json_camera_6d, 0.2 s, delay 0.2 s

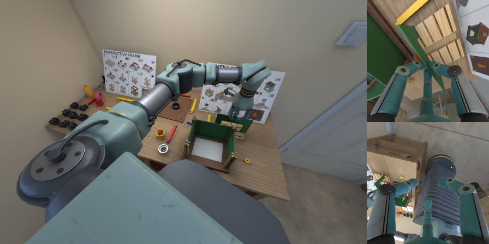R 528 228 169, -23 48 84, -58 63 -52, 49, tips 0 -33 147, 28 16 147, -28 16 146. L 266 -22 628, 0 64 77, 28 -74 62, 7, tips 0 11 147, 9 -6 148, -10 -6 147. Base. Head 35 50. Camera 600, 0 -64 -77
{"right": {"position": [0.528, 0.228, 0.169], "rotation": [0.783, 0.607, -0.131, -0.576, 0.630, -0.522], "gripper": 0.049, "thumb": [0.000, -0.033, 0.147], "index": [0.028, 0.016, 0.147], "middle": [-0.028, 0.016, 0.146]}, "left": {"position": [0.266, -0.022, 0.628], "rotation": [-0.960, -0.213, 0.184, 0.281, -0.736, 0.616], "gripper": 0.007, "thumb": [0.000, 0.011, 0.147], "index": [0.009, -0.006, 0.148], "middle": [-0.010, -0.006, 0.147]}, "base": [0.000, 0.000, 0.000], "head": [0.611, 0.874]}

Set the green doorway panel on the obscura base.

{"right": {"position": [0.528, 0.228, 0.169], "rotation": [0.783, 0.607, -0.131, -0.576, 0.630, -0.522], "gripper": 0.049, "thumb": [0.000, -0.032, 0.147], "index": [0.028, 0.016, 0.147], "middle": [-0.028, 0.016, 0.146]}, "left": {"position": [0.265, -0.030, 0.618], "rotation": [-0.960, -0.213, 0.184, 0.281, -0.736, 0.616], "gripper": 0.001, "thumb": [0.000, 0.010, 0.146], "index": [0.007, -0.004, 0.146], "middle": [-0.004, -0.002, 0.145]}, "base": [0.000, 0.000, 0.000], "head": [0.611, 0.874]}
